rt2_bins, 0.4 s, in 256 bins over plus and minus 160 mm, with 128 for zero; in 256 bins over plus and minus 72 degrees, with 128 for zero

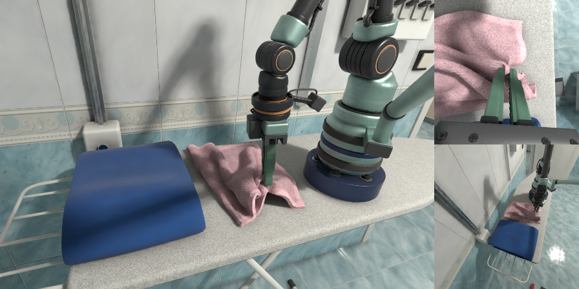R 146 177 949, -7 -9 -99, -49 87 -4, 6. Camera 69 610 1244, 36 -81 -47, -90 -43 5

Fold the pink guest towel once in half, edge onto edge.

0 133 140 105 133 124 124 235
